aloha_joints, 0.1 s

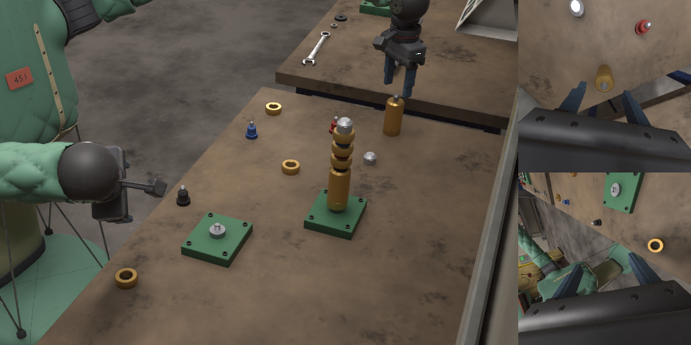R joints 121 61 -115 93 151 -88 -5, 729 -354 196, -30 66 -69, 43 -55 -72, 82. L joints 114 40 -116 70 110 -87 82, 951 384 129, 0 0 -100, -84 55 0, 64. Torso joints 497. Camera 1404 -1092 914, -40 72 -57, 87 50 2
[1.998, 0.703, -2.020, 1.221, 1.925, -1.521, 1.428, 0.58, 2.107, 1.069, -2.001, 1.626, 2.628, -1.531, -0.088, 0.75, 0.497]

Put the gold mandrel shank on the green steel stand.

[1.972, 0.710, -2.017, 1.235, 1.910, -1.497, 1.436, 0.58, 2.107, 1.069, -2.001, 1.626, 2.628, -1.531, -0.087, 0.75, 0.497]
